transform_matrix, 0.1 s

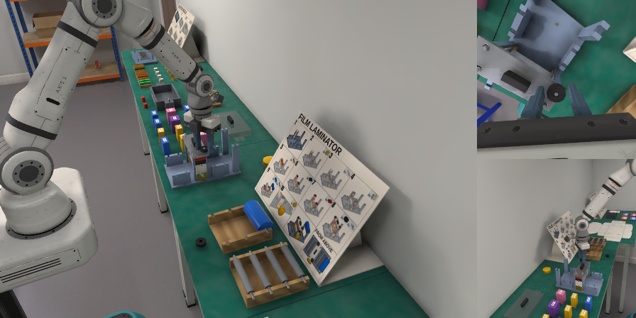R 554 144 129, 0 0 -100, 54 -84 0, 39. Base. Camera 205 -889 789, 35 76 -55, 90 -43 -3
matrix: 0.841 0.542 0.002 0.554 0.542 -0.841 0.000 0.144 0.002 0.002 -1.000 0.129; gripper: 0.039
base: 0.000 0.000 0.000

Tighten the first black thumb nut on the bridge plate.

matrix: 0.546 0.838 0.002 0.554 0.838 -0.546 0.001 0.144 0.002 0.002 -1.000 0.130
